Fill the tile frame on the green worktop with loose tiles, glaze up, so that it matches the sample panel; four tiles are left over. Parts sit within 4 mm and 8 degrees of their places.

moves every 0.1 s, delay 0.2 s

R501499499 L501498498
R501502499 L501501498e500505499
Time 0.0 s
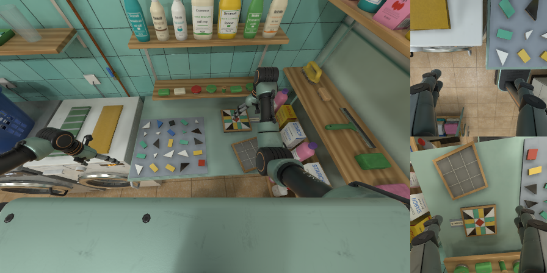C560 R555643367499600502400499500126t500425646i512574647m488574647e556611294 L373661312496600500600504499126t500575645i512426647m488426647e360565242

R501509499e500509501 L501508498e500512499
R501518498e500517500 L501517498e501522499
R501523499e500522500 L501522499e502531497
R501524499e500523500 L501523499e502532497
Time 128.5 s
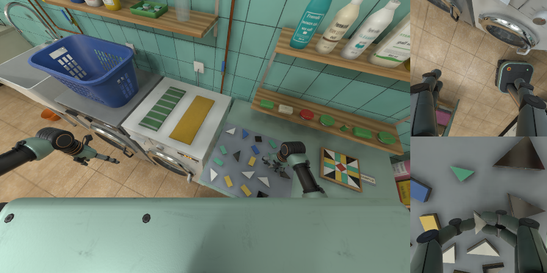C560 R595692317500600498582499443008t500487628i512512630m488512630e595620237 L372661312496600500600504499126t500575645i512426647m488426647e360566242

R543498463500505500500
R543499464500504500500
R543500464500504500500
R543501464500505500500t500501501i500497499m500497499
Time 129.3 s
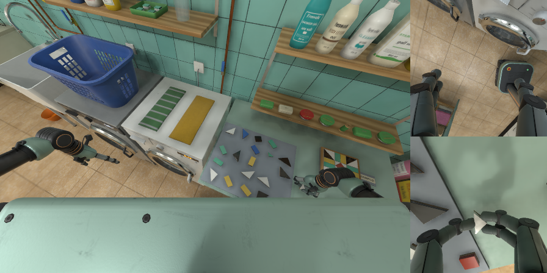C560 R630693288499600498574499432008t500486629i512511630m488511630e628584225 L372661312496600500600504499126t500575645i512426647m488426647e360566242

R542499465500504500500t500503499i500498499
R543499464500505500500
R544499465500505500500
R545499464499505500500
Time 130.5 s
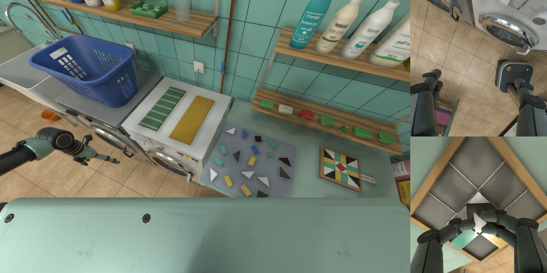C560 R683693246499600498559499419007t500487630i512511630m488511630e631577224 L372661312496600500600504499126t500575645i512426647m488426647e360566242

hold
hold
hold
R499501500
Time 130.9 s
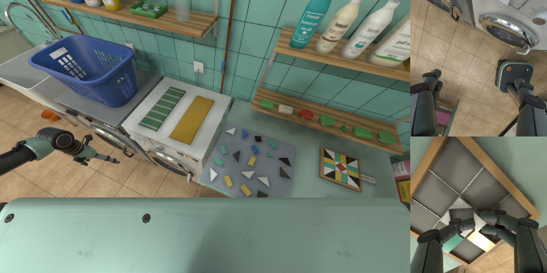C560 R687693242499600498558499419007t500487630i512511630m488511630e629581225 L372661312496600500600504499126t500575645i512426647m488426647e360566242

R498503500500501500500
R497505500
R498506500
R499506499
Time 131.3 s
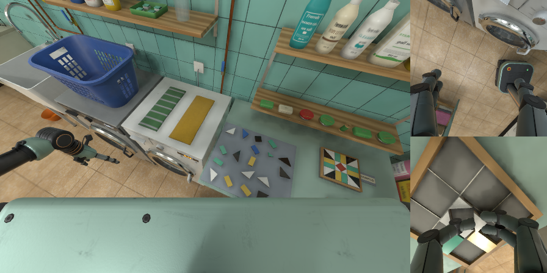C560 R687694242499600498558499418007t500487630i512511630m488511630e629582225 L372661312496600500600504499126t500575645i512426647m488426647e360566242

R499504500
R499502499
hold
hold
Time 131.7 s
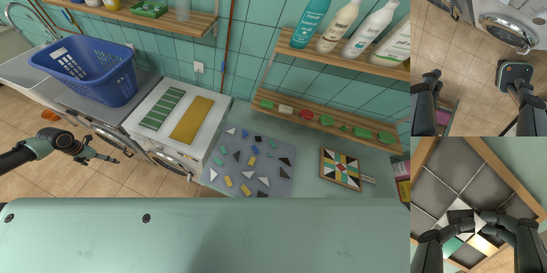C560 R686696242499600498557499418007t500487630i512511630m488511630e627585225 L372661312496600500600504499126t500575645i512426647m488426647e360566242

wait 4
R500499500500499500500
hold
hold
hold
R500500499
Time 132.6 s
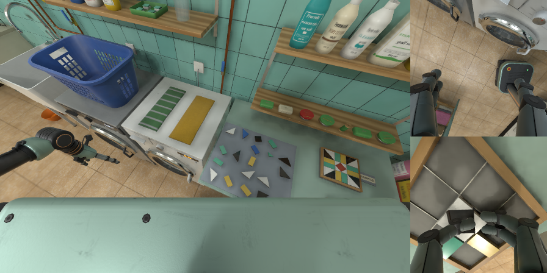C560 R686697242499600498558499419007t500487630i512511630m488511630e627585225 L372661312496600500600504499126t500575645i512426647m488426647e360566242

hold
R500500499
R501500499
hold
hold
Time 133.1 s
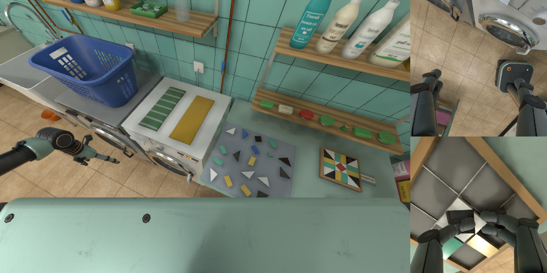C560 R686697242499600498558499419007t500487630i512511630m488511630e627586226 L372661312496600500600504499126t500575645i512426647m488426647e360566242

hold
Rt500501499i500499499m500499499
Rt500499500i500499500m500499500
Rt500498500i500502500m500502500
Rt500497500i500503500m500503500
Rt500496500i500505500m500505500
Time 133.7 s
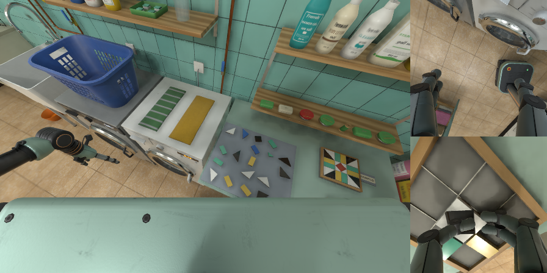C560 R686697242499600498558499419008t500486630i512511630m488511630e627586226 L372661312496600500600504499126t500575645i512426647m488426647e360566242

Rt500496500
Rt500498500i500504500m500504500
Rm500502500
hold
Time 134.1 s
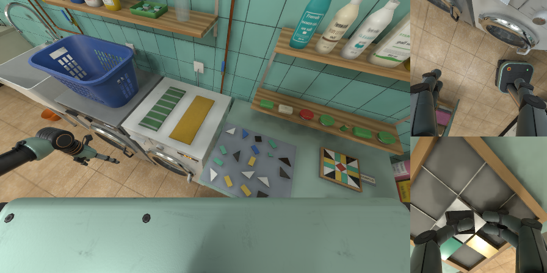C560 R686697242499600498558499419016t500482630i512515630m488515630e627586226 L372661312496600500600504499126t500575645i512426647m488426647e360566242

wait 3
R500498499
R500497499
R500495499
R500493500
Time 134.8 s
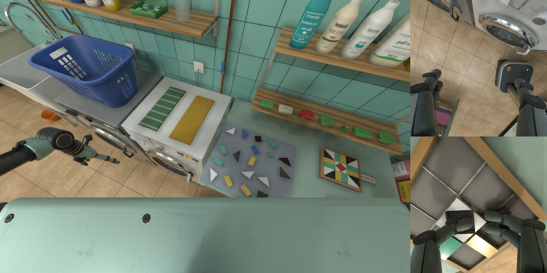C560 R686697242499600498558499419019t500481630i512517630m488517631e627586226 L372661312496600500600504499126t500575645i512426647m488426647e360566242

R499490500
R499489499
R499490499
R499493500
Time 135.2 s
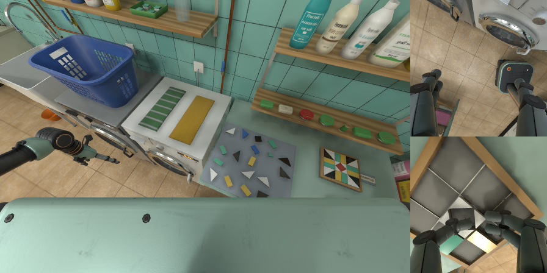C560 R686694242499600498558499419019t500481630i512517630m488517631e629582225 L372661312496600500600504499126t500575645i512426647m488426647e360566242

R500495501
hold
hold
hold
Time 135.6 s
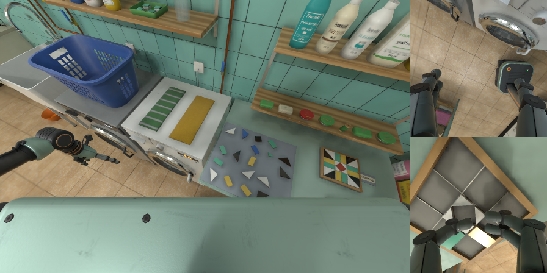C560 R686691242499600498558499419019t500481630i512517630m488517631e630578224 L372661312496600500600504499126t500575645i512426647m488426647e360566242

R498498502t500492500i500508500m500508500
R495496507501499500500t500486501i500514500m500514500
R487495519500497500500
R477496530500496500500m500509500
R469497539500494500500
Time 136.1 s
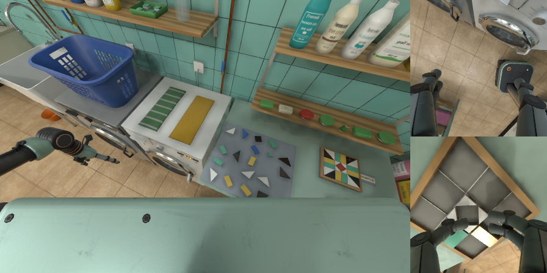C560 R685690245499600499559499419036t500473630i512526631m488525631e631576224 L372661312496600500600504499126t500575645i512426647m488426647e360566242

R465498541500494500500
R462498540500493500500t500500499
R460497535500493500500t500500499
R456497530500493501500
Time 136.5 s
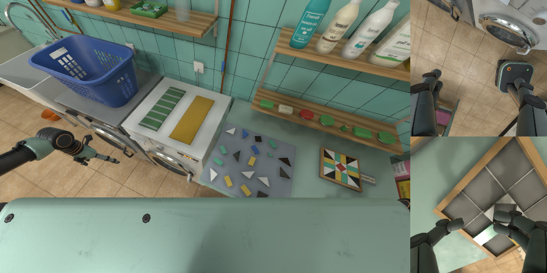C560 R672690260500600498565499424047t500467630i512531631m488531631e635567229 L372661312496600500600504499126t500575645i512426647m488426647e360566242

R452499526501492501500
R448500522501492501500
R444499518500492500500
R444498512500493500500
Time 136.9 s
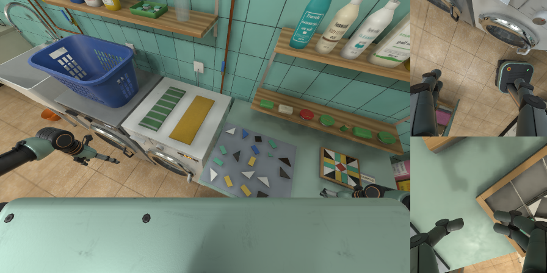C560 R654689273499600498573499432047t500467630i512531631m488531631e637560239 L372661312496600500600504499126t500575645i512426647m488426647e360566242

R445499506500493500500
R444501501500493501500
R444502497501493500500
R446502492501493500500
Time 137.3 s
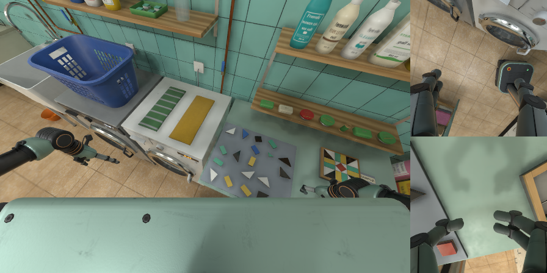C560 R631689277500600497580499440047t500467630i512531631m488532631e637561237 L372661312496600500600504499126t500575645i512426647m488426647e360566242

R448503490500493500500
R454506488500494500500
R463508488500496500500
R478507491
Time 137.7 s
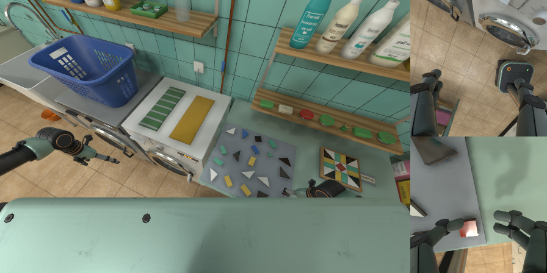C560 R609690275500600498586499448047t500467630i512531631m488532631e629577220 L372661312496600500600504499126t500575645i512426647m488426647e360566242

R491505496500499501500
R499504498
R501502499
hold
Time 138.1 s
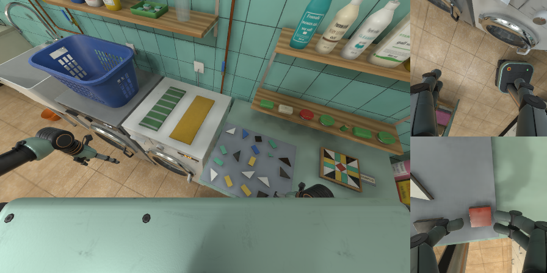C560 R601693272500600498587499451047t500467630i512531630m488532631e620588210 L372661312496600500600504499126t500575645i512426647m488426647e360566242

hold
R500501498500499500500
R501503498500498500500
R501506497500497500500
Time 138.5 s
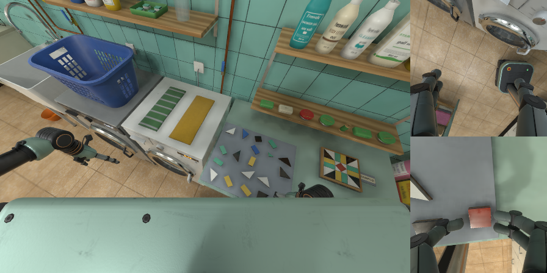C560 R601693272499600498587499451047t500467630i512531630m488532631e619588209 L372661312496600500600504499126t500575645i512426647m488426647e360566242

R501508497500497500500
R501509498500497500500
R501508499
R501507499
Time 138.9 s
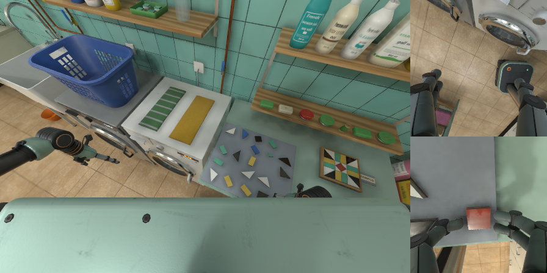C560 R601696271499600498589499454047t500467630i512531630m488532631e617590208 L372661312496600500600504499126t500575645i512426647m488426647e360566242

R501505499
hold
R500500500501500500500
hold
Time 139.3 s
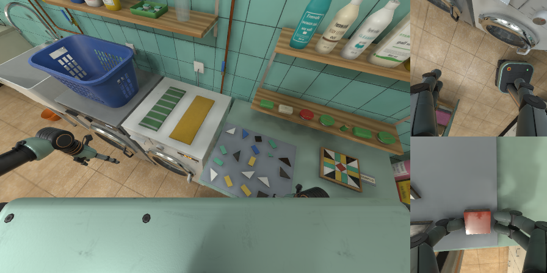C560 R601699271500600498589499455047t500467629i512531630m488532630e614593207 L372661312496600500600504499126t500575645i512426647m488426647e360566242

hold
Rt500503500i500496500m500496500
R501501500t500504500i500495500m500495500
hold
Rt500506500i500495500m500495500
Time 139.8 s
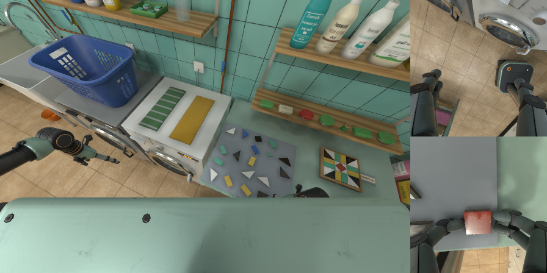C560 R601699271500600498589499455044t500469629i512530630m488530630e614593207 L372661312496600500600504499126t500575645i512426647m488426647e360566242

Ri500495500m500495500
Rt500499500i500500501
Rt500500499i500499500m500499500
Rt500502498i500498499m500499499
hold
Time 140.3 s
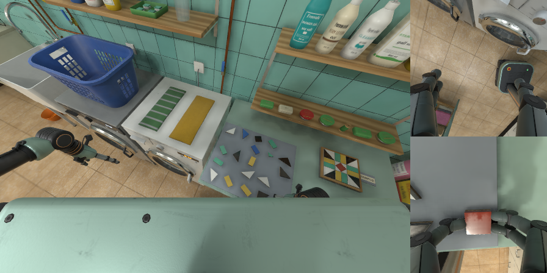C560 R601699271500600498589499455037t500471630i512526630m488526630e615593207 L372661312496600500600504499126t500575645i512426647m488426647e360566242

Rt500504499i500497500m500498500
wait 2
R500499499
R500497499
R500494499
R500492499
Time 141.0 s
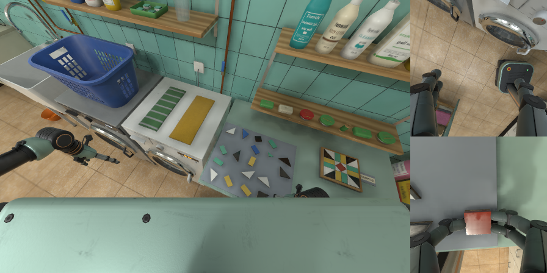C560 R601699271500600498589499455037t500472629i512526631m488526631e614593207 L372661312496600500600504499126t500575645i512426647m488426647e360566242

R501490499
R502489500
R504491502500499500500
R508494503500497500500
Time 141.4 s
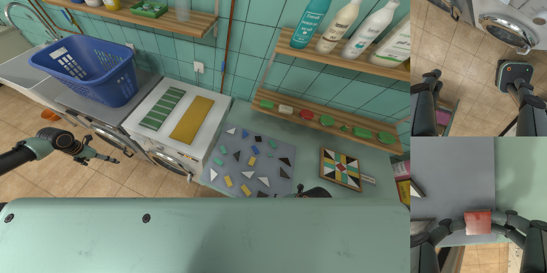C560 R601695271500600498589500455037t500472629i512526631m488526631e617590208 L372661312496600500600504499126t500575645i512426647m488426647e360566242

R516496507500495500500
R526497510500492500500
R534498513500489500500
R537499514500488500500
